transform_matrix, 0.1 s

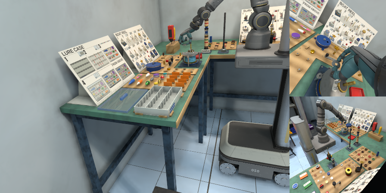R 483 99 942, 4 20 -98, 99 -16 1, 11, tips 14 22 91, 14 55 93, 5 37 53. Base. Camera 167 1428 1223, 40 -82 -42, -91 -39 -11
matrix: 0.159 0.986 0.041 0.483 0.965 -0.164 0.205 0.099 0.209 0.007 -0.978 0.942; gripper: 0.011; thumb: 0.014 0.022 0.091; index: 0.014 0.055 0.093; middle: 0.005 0.037 0.053
base: 0.000 0.000 0.000

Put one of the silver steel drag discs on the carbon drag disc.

matrix: 0.148 0.988 0.038 0.481 0.967 -0.153 0.205 0.091 0.208 0.006 -0.978 0.948; gripper: 0.000; thumb: 0.014 0.026 0.089; index: 0.015 0.049 0.090
base: 0.000 0.000 -0.001
